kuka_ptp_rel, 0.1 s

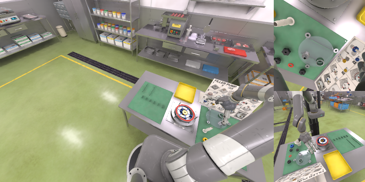R joints 40 46 16 86 -31 58 -56, 608 -299 173, 0 0 -100, 93 38 0, 152, tips 0 -115 160, 30 113 163, 0 113 163, -30 112 163. Torso joints 906. Base. Camera 8 187 911, 55 25 -80, 41 -91 0

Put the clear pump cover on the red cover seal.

PTP_REL {A1 -0.13, A2 1.19, A3 -1.09, A4 -2.20, A5 0.55, A6 0.84, A7 2.31}
